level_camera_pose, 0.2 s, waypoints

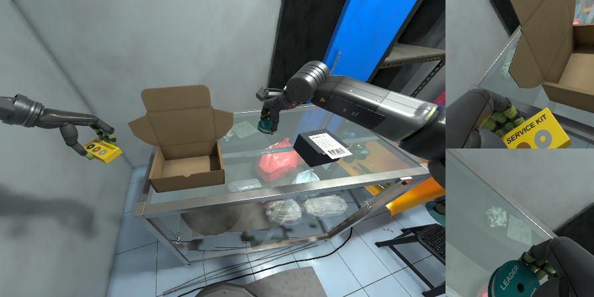R 164 330 465, 0 100 0, -18 0 98, 62, tips 15 13 124, 20 94 127, 4 86 125, -12 87 122, -28 89 109. L -360 287 313, 15 98 -11, -52 -2 -86, 44, tips 15 -14 125, 21 -74 125, 4 -73 125, -13 -73 122, -28 -71 109. Base. Head 8 32. Camera 426, -2 69 72, 100 3 0
R541583366500600500482500598062t500500500i500500500m500500500r500500500l500500500 L410572328515598489448498414044t500500500i500500500m500500500r500500500l500500500 B500500500 E500500

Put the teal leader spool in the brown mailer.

R541581364500600500482500598047t499513499i501497501m500490499 L412572323517598491463498407030t500482498i501509499m500507498r500500499l500501500
